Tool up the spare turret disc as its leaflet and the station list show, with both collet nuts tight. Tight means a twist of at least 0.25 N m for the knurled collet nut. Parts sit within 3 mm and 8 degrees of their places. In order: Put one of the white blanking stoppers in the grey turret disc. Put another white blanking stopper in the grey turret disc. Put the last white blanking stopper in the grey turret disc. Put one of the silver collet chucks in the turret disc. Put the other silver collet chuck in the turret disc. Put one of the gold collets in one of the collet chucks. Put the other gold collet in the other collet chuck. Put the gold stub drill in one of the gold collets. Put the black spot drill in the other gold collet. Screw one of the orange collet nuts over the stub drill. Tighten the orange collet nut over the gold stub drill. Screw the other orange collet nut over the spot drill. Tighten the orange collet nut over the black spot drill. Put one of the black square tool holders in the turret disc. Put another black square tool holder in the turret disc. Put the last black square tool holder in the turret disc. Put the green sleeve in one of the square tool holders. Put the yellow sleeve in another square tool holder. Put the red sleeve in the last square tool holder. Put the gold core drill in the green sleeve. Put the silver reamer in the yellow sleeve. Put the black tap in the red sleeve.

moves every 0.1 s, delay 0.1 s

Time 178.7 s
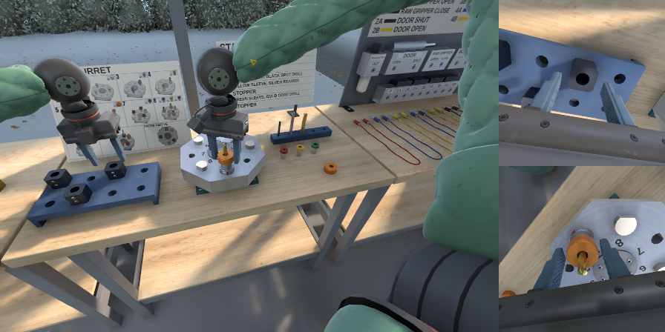C541 R487583357500600500402500519051e604481363 L405590361501600500596499527058e324538263

R500499499500444501500e502519511
R500499499500445501500
R500499499501445500500
R501499499501444500500e501520510
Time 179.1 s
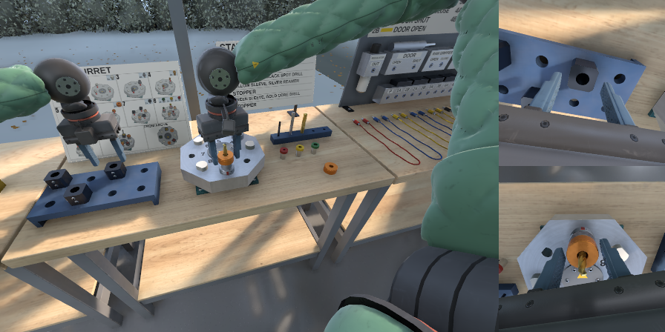C541 R487583357500600500417499445051e606489367 L405590361501600500596499527058e324538263

R501499499500445500500
R500499499500445500500e500517509
R500499499500446500500
R500499499500445500500e500515508
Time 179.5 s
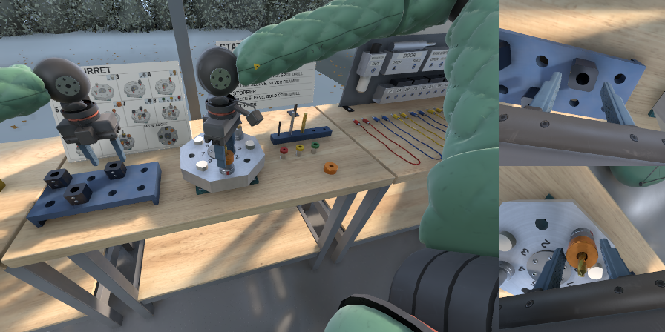C541 R487583357500600500481500402051e608496370 L405590361501600500596499527058e324538263

R500499499500444501500
R500499499500445500500e499515508
R501499499500446500500e498514507
R500499499501445500500
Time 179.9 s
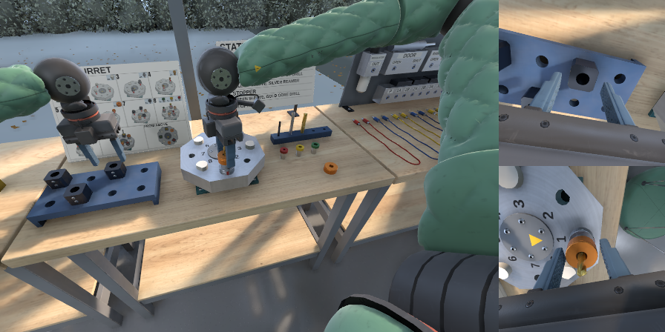C541 R487584357500600500556500417051e609502372 L405590361501600500596499527058e324538263

R500499499501445500500e499513506
R500499499500445500500
R500498499500445500500e499513506
R500499499500445500500
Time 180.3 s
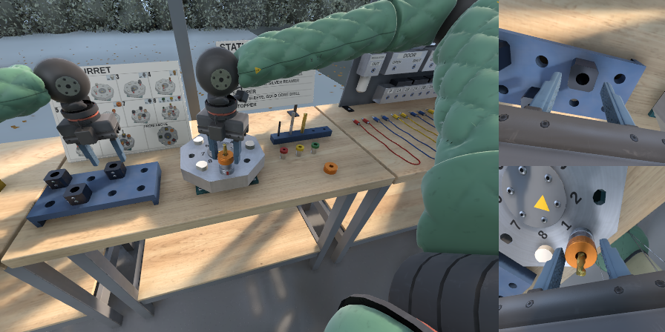C541 R487583357500600500598500481051e610506374 L405590361501600500596499527058e324538263

R500498499500444500500e498512506
R500499499500445500500
R500499499501446500500e498511505
R500499499501456500500
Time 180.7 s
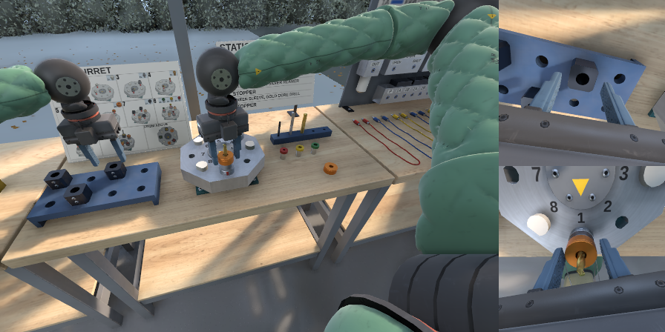C541 R487584357500600500584500555051e610511375 L405590361501600500596499527058e324538263

R500498499500473500460
R500499499500487500460
R500499499500495500460
R500499498500499500460
